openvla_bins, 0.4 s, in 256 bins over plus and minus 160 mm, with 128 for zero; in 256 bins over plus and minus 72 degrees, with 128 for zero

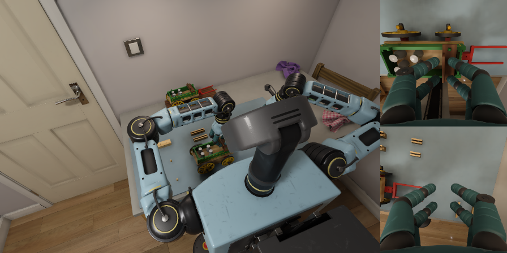R 356 -56 883, -9 42 90, 87 -41 27, 24, tips 19 -20 131, 19 20 131, -19 20 131, -19 -20 131. L 141 64 857, 9 69 72, 94 -29 17, 13, tips 19 15 131, 19 -15 131, -19 -14 131, -19 14 131. Base. Camera 1629, -8 -67 -74

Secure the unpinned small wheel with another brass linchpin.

128 128 128 128 128 128 55 128 128 128 128 128 128 128 128 128 128 128 128 127 118 117 128 128 128 32 128 128 128 128 128 128 128 128 128 128 128 128 128 128 128
